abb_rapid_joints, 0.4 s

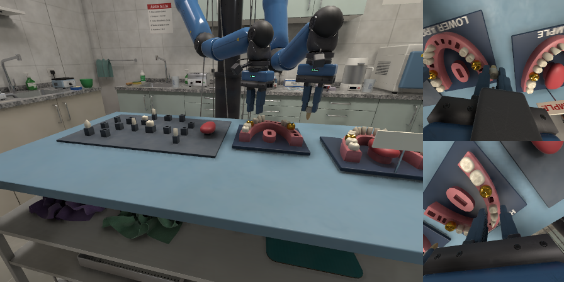R joints -45 35 64 0 -98 -101, 474 179 996, 0 1 -100, -56 -83 0, 27. L joints 17 16 97 0 -113 139, 507 343 1017, 1 0 -100, 42 91 0, 17. Torso joints 822. Base. Camera 1149 183 1151, -90 -21 -38, -22 97 0
T_ROB_R: MoveAbsJ [-44.9,34.8,63.7,0.3,-98.4,-101.2], vmax, fine, tool0;
T_ROB_R: g_MoveTo 26.5;
T_ROB_L: MoveAbsJ [16.6,16.4,97.1,0.1,-112.9,138.9], vmax, fine, tool0;
T_ROB_L: g_MoveTo 17.5;
Set_torso [822.0];
Set_base [0.0,0.0,0.0];

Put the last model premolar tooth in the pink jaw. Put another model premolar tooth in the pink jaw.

T_ROB_R: MoveAbsJ [-39.8,29.0,73.6,0.3,-102.8,-74.2], vmax, fine, tool0;
T_ROB_L: MoveAbsJ [7.2,15.9,97.9,-0.1,-113.3,148.4], vmax, fine, tool0;
T_ROB_L: g_MoveTo 0.1;
Set_base [0.0,0.2,0.0];
